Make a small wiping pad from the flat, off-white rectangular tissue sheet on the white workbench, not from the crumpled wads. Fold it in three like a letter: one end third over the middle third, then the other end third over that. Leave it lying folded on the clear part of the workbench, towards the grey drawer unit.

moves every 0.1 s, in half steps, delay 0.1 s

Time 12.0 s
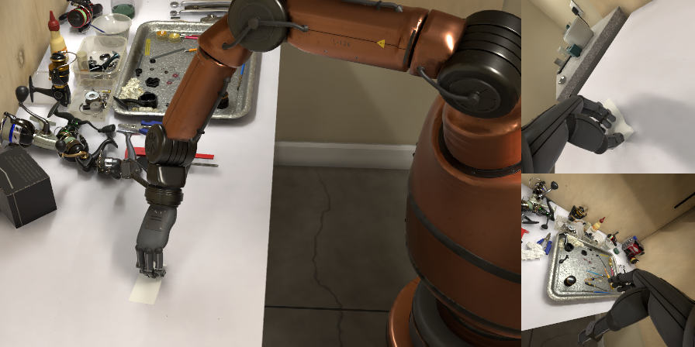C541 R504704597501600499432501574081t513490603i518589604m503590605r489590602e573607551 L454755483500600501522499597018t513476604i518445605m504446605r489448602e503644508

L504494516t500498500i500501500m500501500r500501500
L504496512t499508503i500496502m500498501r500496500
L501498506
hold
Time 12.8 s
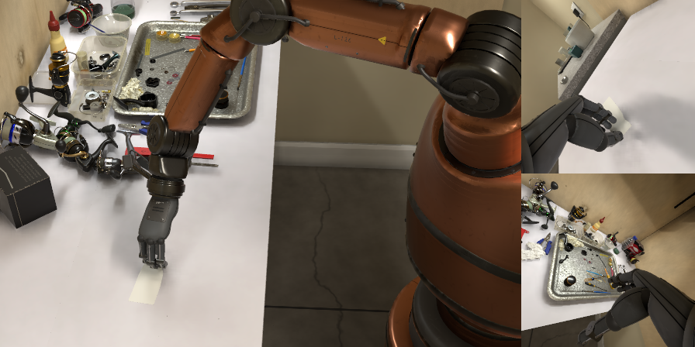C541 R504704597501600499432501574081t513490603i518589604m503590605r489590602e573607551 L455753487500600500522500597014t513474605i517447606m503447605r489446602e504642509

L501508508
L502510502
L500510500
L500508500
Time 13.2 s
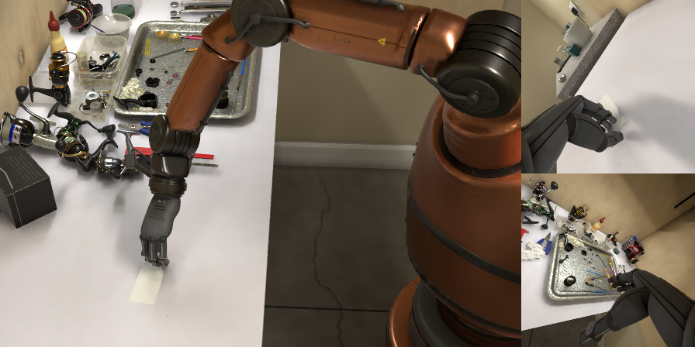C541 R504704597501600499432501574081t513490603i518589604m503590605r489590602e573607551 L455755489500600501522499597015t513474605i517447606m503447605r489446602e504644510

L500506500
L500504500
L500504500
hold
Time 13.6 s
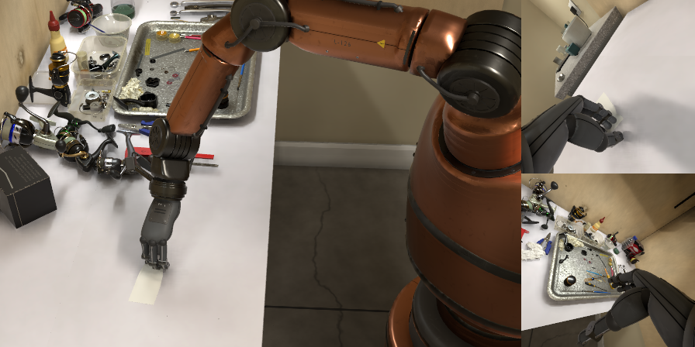C541 R504704597501600499432501574081t513490603i518589604m503590605r489590602e573607551 L455757489500600501522499597015t513474605i517447606m503447605r489446602e504646510

L502502500
hold
hold
Lt501491499
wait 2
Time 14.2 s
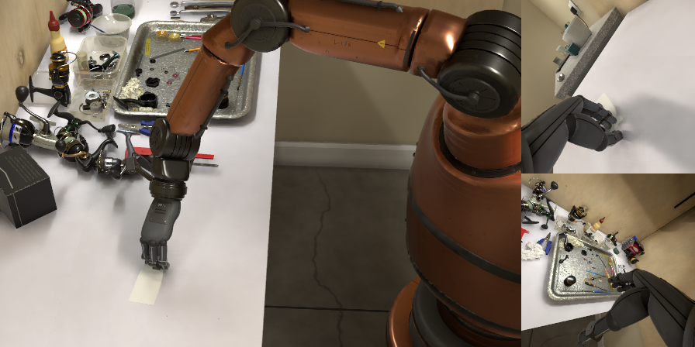C541 R504704597501600499432501574081t513490603i518589604m503590605r489590602e573607551 L455757489500600501522499597011t513471604i517447605m504447605r489446602e504646510

hold
hold
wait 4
L502502502490500502500
L503504504482500503500
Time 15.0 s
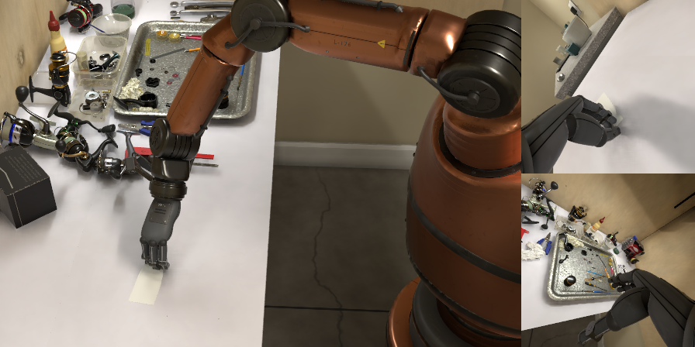C541 R504704597501600499432501574081t513490603i518589604m503590605r489590602e573607551 L455757489500600501522499597006t514466604i517447605m504447605r489446602e504646510

L501502504486500502500
hold
L500502498t499501501
Lt499501501
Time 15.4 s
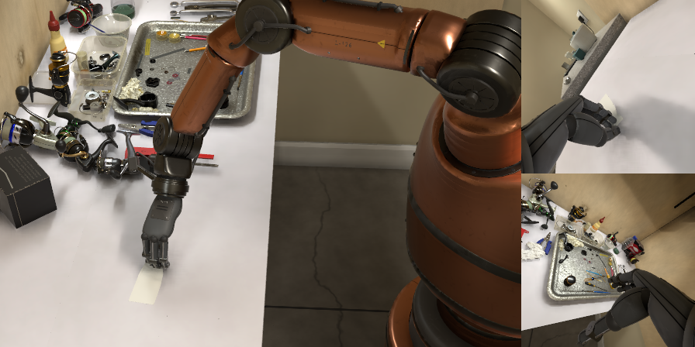C541 R504704597501600499432501574081t513490603i518589604m503590605r489590602e573607551 L455757489499600492522508597005t514465603i517447606m504447605r489446602e506649513

hold
Lt499501501i500503500m500503500
hold
hold
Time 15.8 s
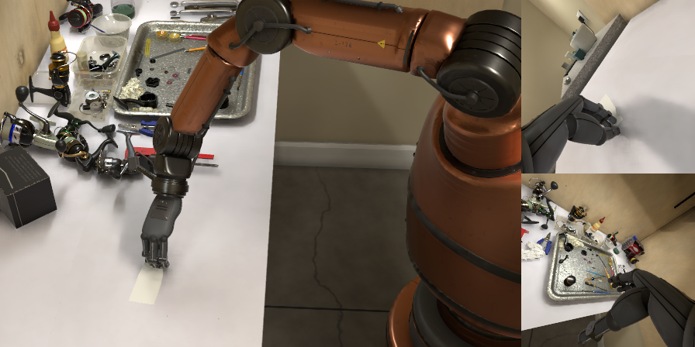C541 R504704597501600499432501574081t513490603i518589604m503590605r489590602e573607552 L455757489499600492522508597004t513465604i517448606m504448605r489446602e506649513

hold
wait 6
L501492496506498499500t499517500i500491500m500491500r500495500
L503480491514498498500t500522499i500488500m500488500r500492500
L500478484516498498500t500519499
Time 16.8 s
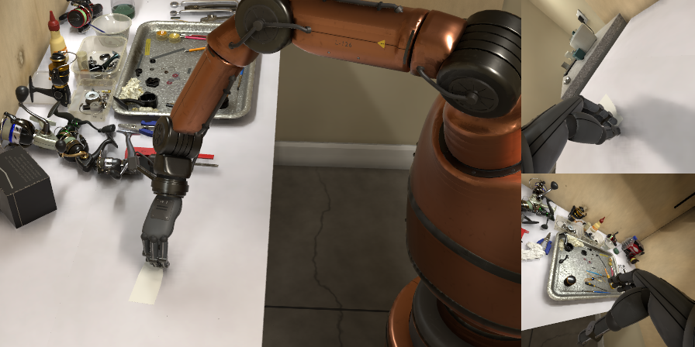C541 R504704597501600499432501574081t513490603i518589604m503590605r489590602e573607551 L455756489499600494522506597007t513468605i517449606m503449605r489445602e506648512

L499486480514498496500t500508499
L497494478512498496500t500501500
L495500481510500498500
L496506488t500498501
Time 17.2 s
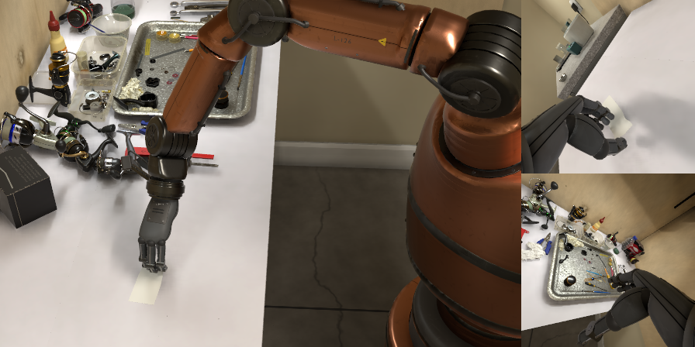C541 R504704597501600499432501574081t513490603i518589604m503590605r489590602e573607551 L455753485501600504520495598034t513485604i517438606m503438605r489438602e503641506

L499508494502500500500t500499500
L500508500
L501508504
L501506506
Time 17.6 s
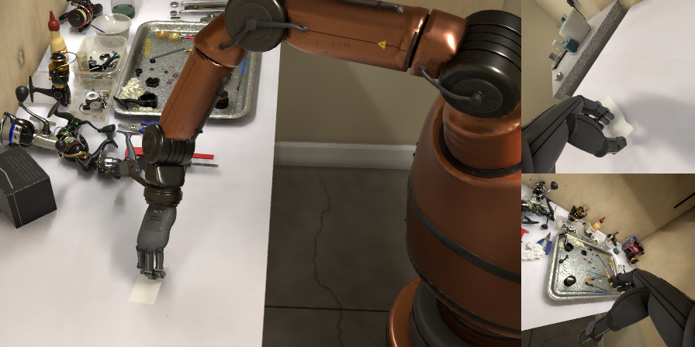C541 R504704597501600499432501574081t513490603i518589604m503590605r489590602e573607551 L454755484502600507520493598033t513483604i517438606m503438605r489438602e502642504

Le504506512
L502500502
hold
hold
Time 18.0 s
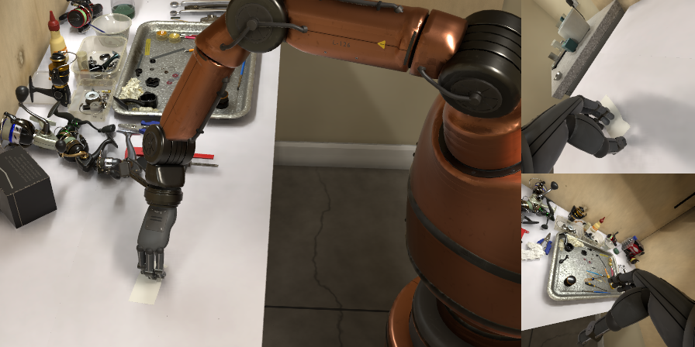C541 R504704597501600499432501574081t513490603i518589604m503590605r489590602e573607551 L455756485502600507521493598033t513483604i517438606m503438605r489438602e503643506

hold
L500500498
L500502498
L500504498
L500504500
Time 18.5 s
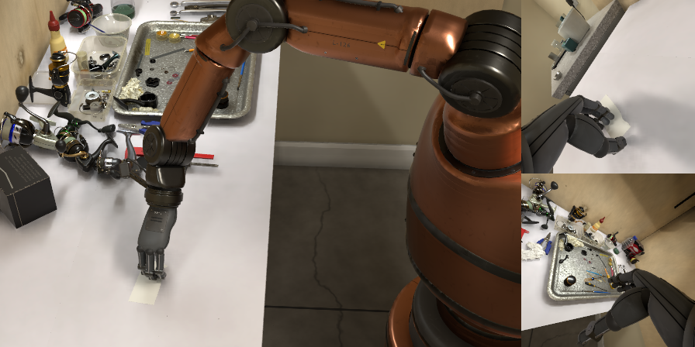C541 R504704597501600499432501574081t513490603i518589604m503590605r489590602e573607551 L455756484502600507520493598033t513483604i517438606m503438605r489438602e503643505

L506504499500504500500
L514504500500512500500
L524504498500522500500
L532504499500530500500
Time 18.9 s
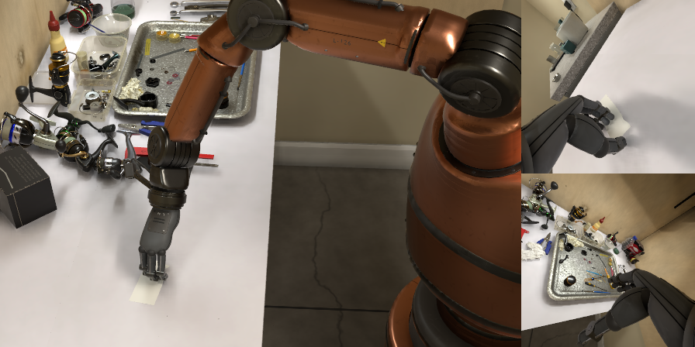C541 R504704597501600499432501574081t513490603i518589604m503590605r489590602e573607551 L456756484502600506526493596032t513483604i518439605m504438605r489438602e503643506

L538504498500536500500
L542504498500538498500
L546504497502538498500
L550504496502538498500
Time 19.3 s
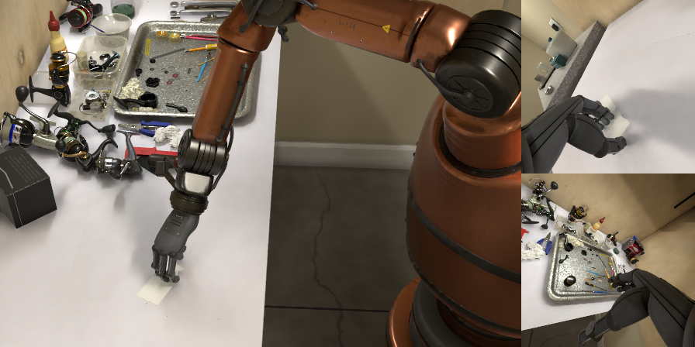C541 R504704597501600499432501574081t513490603i518589604m503590605r489590602e573607551 L464756483503600505550494586032t513483604i518438605m504438605r489438602e508641517

L554504496500538498500
L554504496500538498500
L552502496500538500500
L550502494502538500500
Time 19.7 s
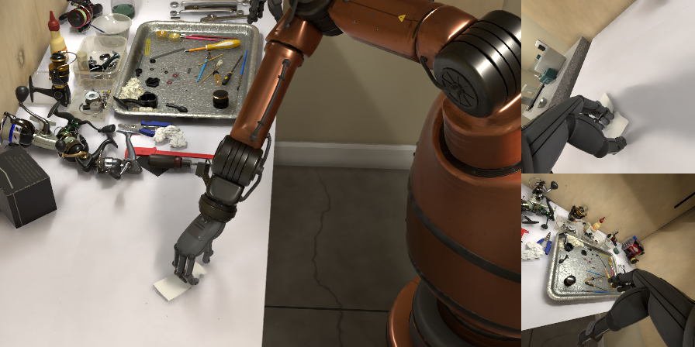C541 R504704597501600499432501574081t513490603i518589604m503590605r489590602e573607551 L474756482505600504572493569033t513483604i518438605m504438605r489438602e527655538

L549502492502538500500
L549502492500538500500
L548502495500538500500
L545502493500538500500i501500500
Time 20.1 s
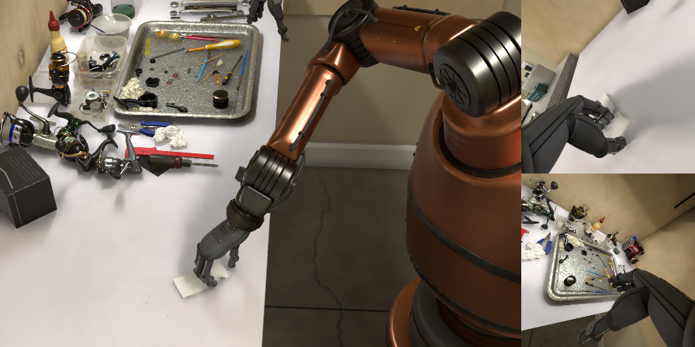C541 R504704597501600499432501574081t513490603i518589604m503590605r489590602e573607551 L485756481506600503588493546033t513483604i517438605m504438605r489438602e545674545

L543502491500538500500i501501500
L539500492500538498500
L526500496502526498500
hold
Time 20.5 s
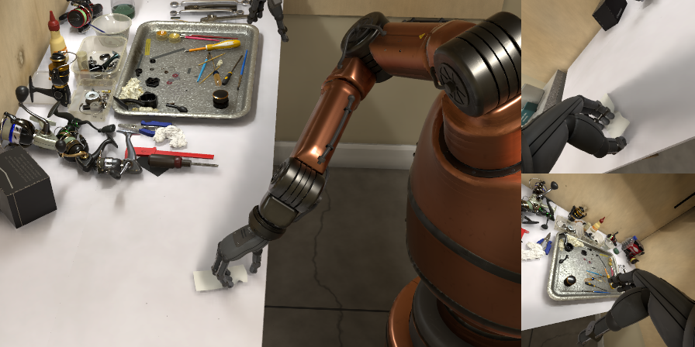C541 R504704597501600499432501574081t513490603i518589604m503590605r489590602e573607552 L493756479507600501597493521032t513483604i518438605m504438605r489438602e551681544

L502500500500502498500i499500499
hold
L500500500500500500500i499500500
Le490490502
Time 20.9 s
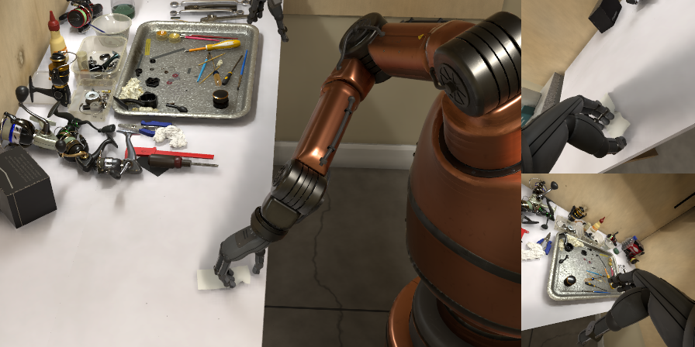C541 R504704597501600499432501574081t513490603i518589604m503590605r489590602e573607551 L493756479508600501598492519032t513483604i518439605m504438605r489438602e550681543

hold
hold
hold
L502488500e494490503
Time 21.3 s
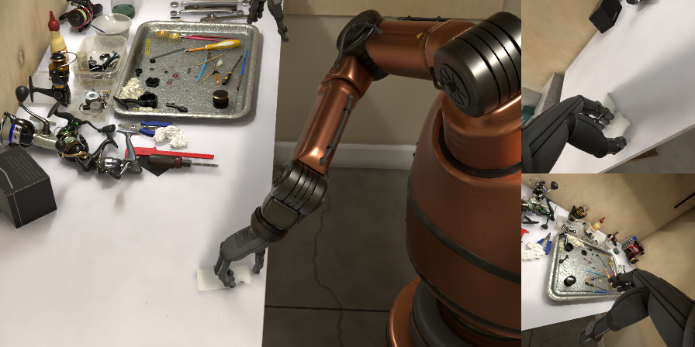C541 R504704597501600499432501574081t513490603i518589604m503590605r489590602e573607551 L493756479508600501598492519032t513483604i517439605m504438605r489438602e549680543

L502474500500500502500e487474506
L498454500e469446509
L494440499e453420507
L490434498e446404502
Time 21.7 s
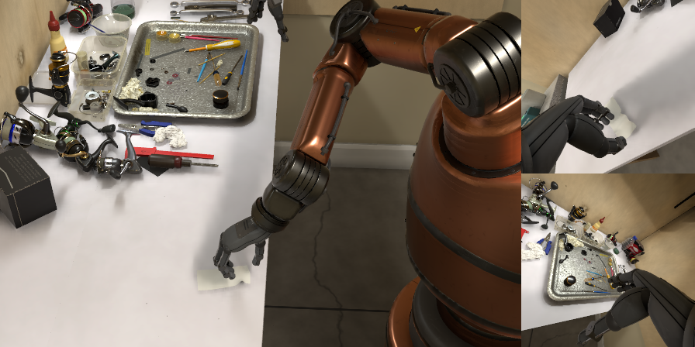C541 R504704597501600499432501574081t513490603i518589604m503590605r489590602e573607552 L493749479507600501598493519032t513483604i517439605m504438605r489438602e545674545

L490438498e462416502
L494462499e482454499
L498486500
hold
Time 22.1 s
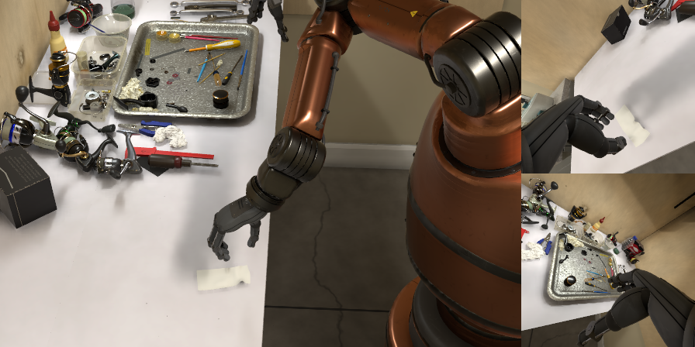C541 R504704597501600499432501574081t513490603i518589604m503590605r489590602e573607551 L491739479507600501598493519032t513483604i517439605m504438605r489438602e537658545

hold
hold
L504502497500498498500
L511506492501492494500
L522512484502484490500
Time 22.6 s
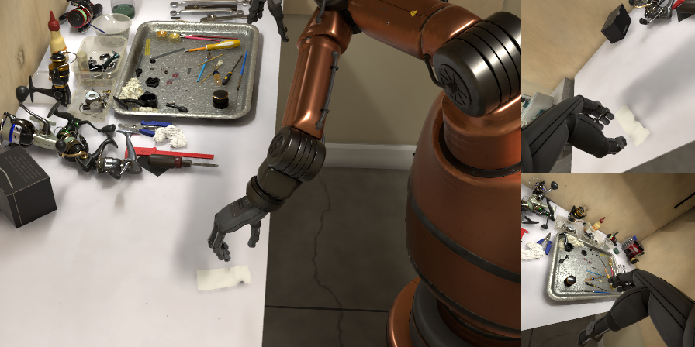C541 R504704597501600499432501574081t513490603i518589604m503590605r489590602e573607551 L492739479508600501598492520032t513483604i517439605m504438605r489438602e537658545

L535518478504476483500
L549522474505468477500
L561524472504462471500
L569524473503458467500e450458465
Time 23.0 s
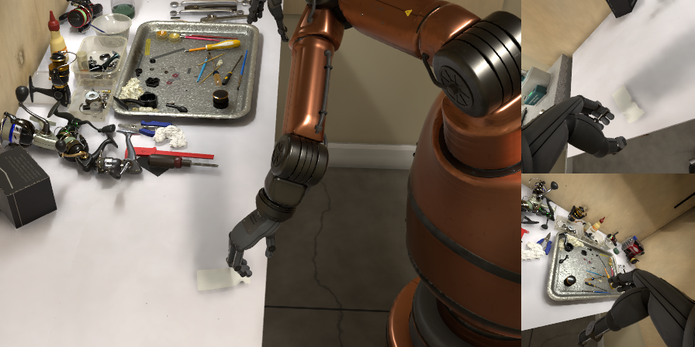C541 R504704597501600499432501574081t513490603i518589604m503590605r489590602e573607551 L501743474521598507589478539032t513483604i517439605m504438605r489438602e532654542

L577520476503454465500e443448456
L582514481500454464500e441440446
L581506488500454462500e442438440
L578498494498458464500e444438428
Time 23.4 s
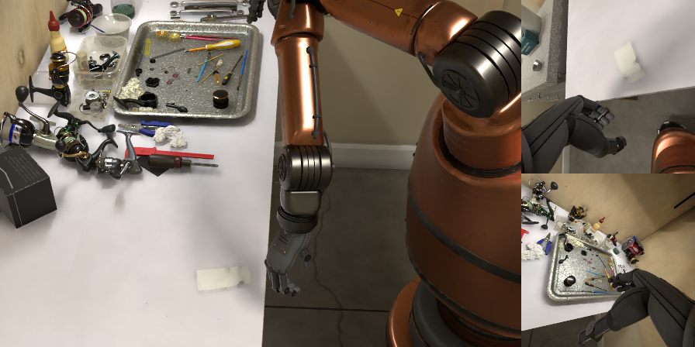C541 R504704597501600499432501574081t513490603i518589604m503590605r489590602e573607552 L519747470541589519563457565032t513483604i517439605m504438605r489438602e521644534

L566488496497462466500e447432419
L550480498496468472500e451426406
L532474495495474481500
L511468490492482489500e472424395
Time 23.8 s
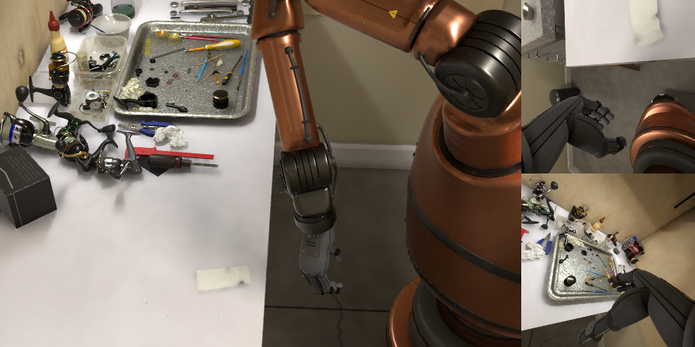C541 R504704597501600499432501574081t513490603i518589604m503590605r489590602e573607552 L532744470553579530533448579032t513483604i517439605m504438605r489438602e510630517

L487468484490492498500e481424390
L466470477487502508500e492432396
L451476471489514518500e499448415
L445482470489524522500e504466433
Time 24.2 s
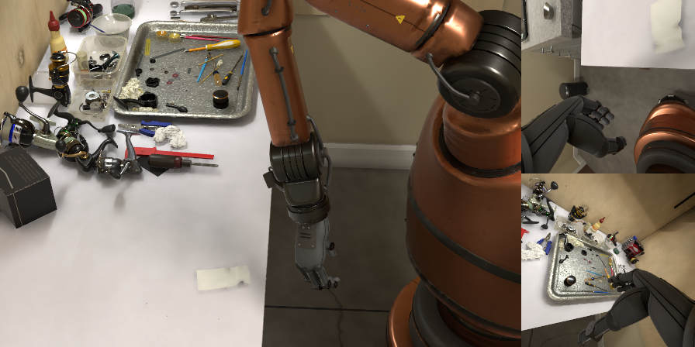C541 R504704597501600499432501574081t513490603i518589604m503590605r489590602e573607552 L528737466551582526530455584032t513483604i517439605m504438605r489438602e506614495

L434490476490536526500e502478445
L433498486490544526500
L435504500493548523500
L438508516497550523500
